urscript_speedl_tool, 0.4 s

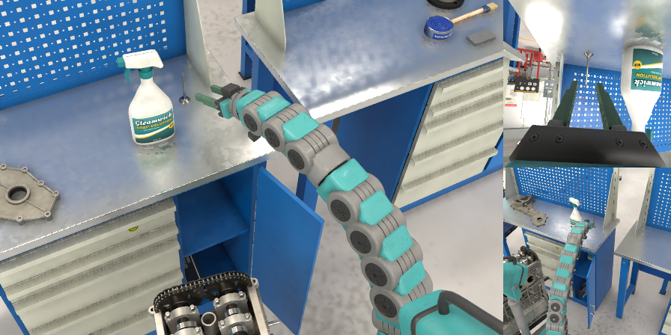R -71 1064 1087, -58 44 69, -77 0 -64, 36. Camera 2029, 3 78 63, 100 -3 0

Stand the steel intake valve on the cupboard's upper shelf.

speedl(in_tool([-0.030, 0.009, 0.081, -0.01, -0.11, -0.01]), a=5)
rq_move(140)
